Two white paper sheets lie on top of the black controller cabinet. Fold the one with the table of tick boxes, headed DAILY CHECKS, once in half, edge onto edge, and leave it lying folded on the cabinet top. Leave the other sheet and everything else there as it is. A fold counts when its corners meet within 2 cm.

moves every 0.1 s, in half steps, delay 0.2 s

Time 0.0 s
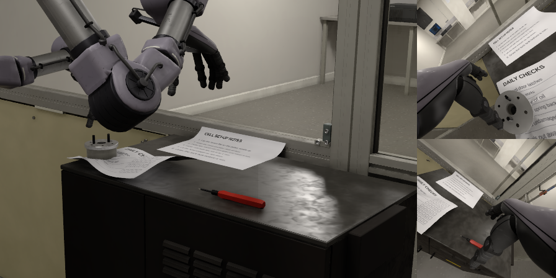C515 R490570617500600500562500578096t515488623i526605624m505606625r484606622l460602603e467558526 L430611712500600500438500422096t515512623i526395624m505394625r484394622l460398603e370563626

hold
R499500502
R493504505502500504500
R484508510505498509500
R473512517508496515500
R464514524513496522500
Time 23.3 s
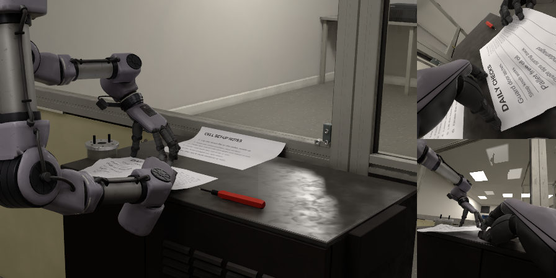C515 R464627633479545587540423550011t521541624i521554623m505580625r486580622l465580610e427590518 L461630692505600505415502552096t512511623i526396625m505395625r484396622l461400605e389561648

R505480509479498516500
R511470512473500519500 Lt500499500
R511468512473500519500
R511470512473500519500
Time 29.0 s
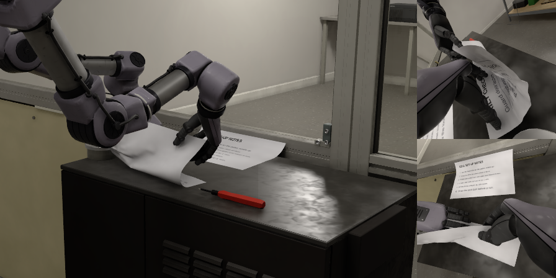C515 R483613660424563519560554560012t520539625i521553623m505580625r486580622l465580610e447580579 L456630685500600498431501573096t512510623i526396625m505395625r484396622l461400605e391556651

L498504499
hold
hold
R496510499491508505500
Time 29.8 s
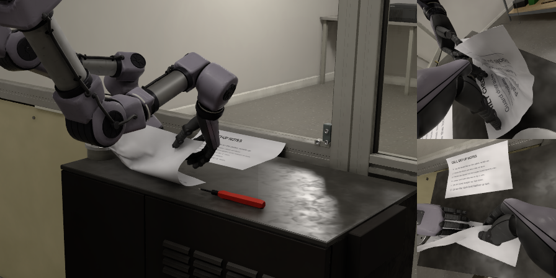C515 R482615659424561521563562547012t520539625i521553623m505580625r486580622l465580610e445580580 L456630685500600498431502573096t511511623i526396625m505395625r484396622l461400605e391556651

R491520495482518509500
R494520498488514505500 L498504499
R496520499492508504500
R499516502496504502500
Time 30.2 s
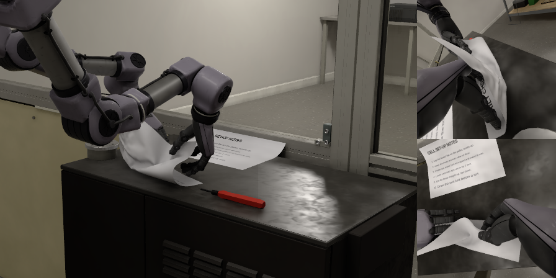C515 R480620659423559524563571530012t520539625i521553623m505580625r486580622l465580610e443580582 L456630685501600498431502573096t511510623i526396625m505395625r484396622l461400605e391556651

R502514501
R502508501
hold
hold
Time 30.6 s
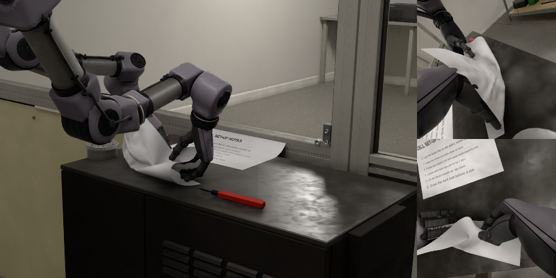C515 R481623659423559524563573527012t520539625i521553623m505580625r486578622l465579610e443579582 L456630685501600498431502573096t511510623i526396625m505395625r484396622l461400605e391556651

hold
R501486498511488496500
R503468500521478491500 L498504499
R503460497525478489500
R496462492526480488500
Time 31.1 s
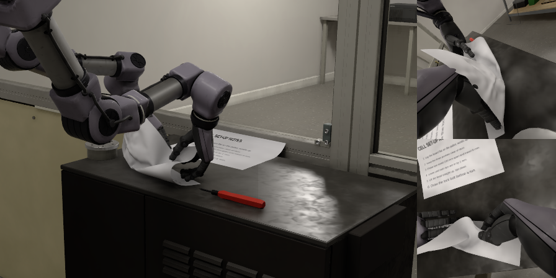C515 R481620659423559523563569534012t520539625i521553623m505580625r486579622l465580610e444580581 L456630685501600498431502573096t511510623i526396625m505395625r484396622l461400605e391556651

R490466487527482486500
R486468483528486485500
R478474474528490482500
R470480467527492481500
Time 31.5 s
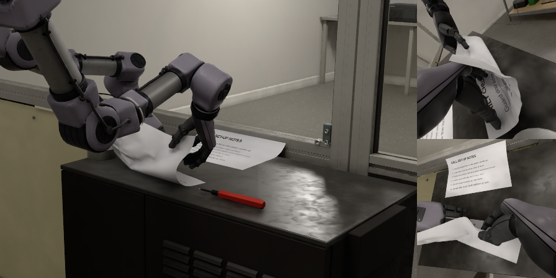C515 R480612657426563524563554556012t520539625i521553623m505580625r486580622l465580610e441584574 L456630685501600498431502573096t511510623i526396625m505395625r484396622l461400605e391556651

R464486465527494481500
R464490465526496478500
R466500466526496478500
R466508469526498478500
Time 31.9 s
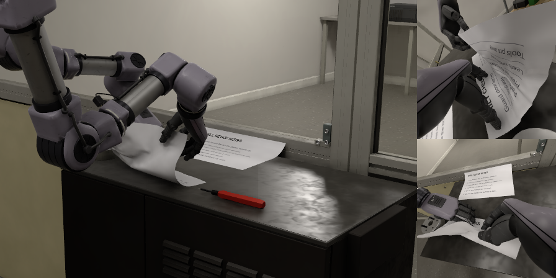C515 R474608651435568533566531568012t520539625i521553623m505580625r486580622l465580610e430591562 L456630685501600498431502573096t512510623i526396625m505394625r484396622l461400605e391556651

R468512470526500478500
R467514467528500476500
R469516469526500475500
R472520471526500475500
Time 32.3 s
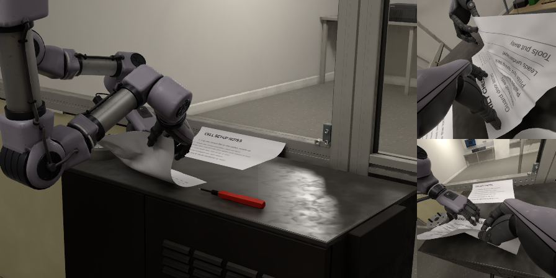C515 R467610645447571546569505572012t520539625i521553623m505580625r486580622l465580610e416593549 L456630685501600498431502573096t512510623i526396625m505394625r484396622l461400605e391556651

R474522475528500476500
R478526476528500476500
R480528478526500478500
R481528479524500478500
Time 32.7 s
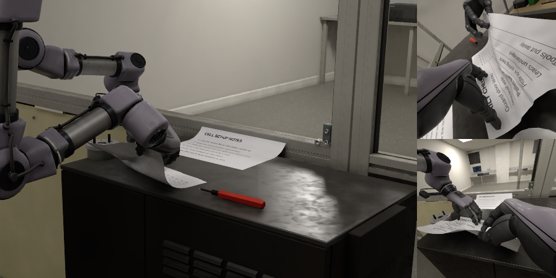C515 R462614639460569560567477571012t521539625i521553623m505580625r486580622l465580610e406592536 L456630685501600498431502573096t512510623i526396625m505394625r484396622l461400605e391556651

R489518485514500486500
hold
hold
hold
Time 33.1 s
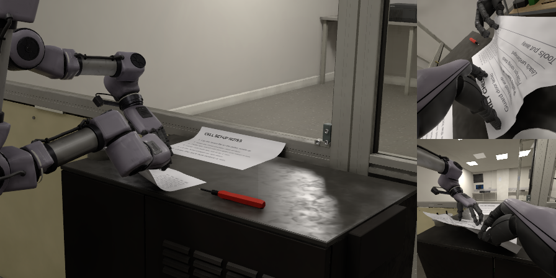C515 R459618636469565569563459566012t521539625i521553623m505580625r486580622l465580610e403591529 L456630685501600498431502573096t512510623i526396625m505394625r484396622l461400605e391556651

hold
hold
R505500494500498500500 L498504493500496500500
R512500489500494500500 L496504489500492500500
